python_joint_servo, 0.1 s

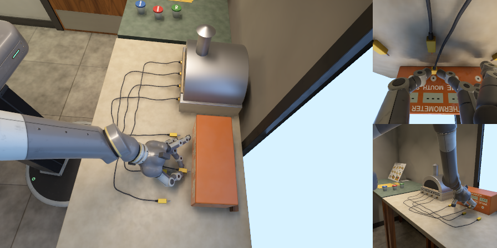R joints 47 61 37 111 19 -25 -137, 709 -109 46, 67 6 -74, -7 100 2, 11, tips 0 -20 176, 30 110 168, 0 14 178, -30 112 168. Torso joints 906. Camera 699 -285 738, 1 46 -89, 99 15 9
arm.servo_j([0.818, 1.069, 0.641, 1.939, 0.331, -0.438, -2.396])
arm.gripper.move(0.011)
arm.move_thumb(0.000, -0.020, 0.176)
arm.move_index(0.030, 0.110, 0.168)
arm.move_middle(0.000, 0.014, 0.178)
arm.move_ring(-0.030, 0.112, 0.168)
torso.move(0.906)

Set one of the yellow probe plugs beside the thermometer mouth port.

arm.servo_j([0.856, 1.071, 0.658, 1.961, 0.290, -0.431, -2.397])
arm.gripper.move(0.000)
arm.move_thumb(0.000, -0.018, 0.175)
arm.move_index(0.030, 0.109, 0.168)
arm.move_middle(0.000, 0.010, 0.176)
arm.move_ring(-0.030, 0.117, 0.164)
